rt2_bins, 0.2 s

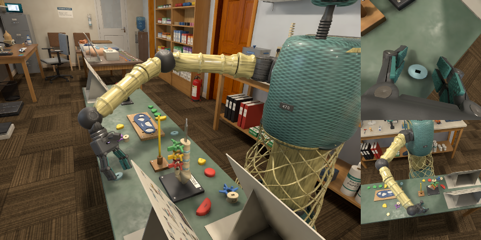R 882 -273 779, -18 53 -83, 95 33 0, 65. Base. Camera 1103 365 1316, -57 -70 -44, -78 62 3

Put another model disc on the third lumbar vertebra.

0 128 128 123 128 128 128 108 128 128 128
